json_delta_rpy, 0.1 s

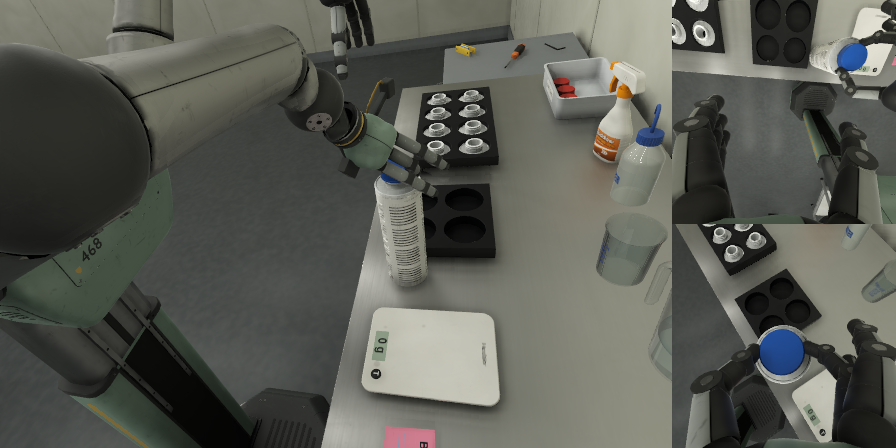R 488 245 273, 30 52 -80, 87 -49 1, 45, tips 0 -35 144, 23 77 145, 0 28 146, -23 78 145. L 408 385 425, 0 0 -100, 0 -100 0, 126, tips 0 76 145, 23 -74 147, 0 -74 147, -23 -74 147. Camera 590 -323 654, -30 71 -64, 95 22 -20

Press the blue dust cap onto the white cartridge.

{"right": {"grip": 0.24}}
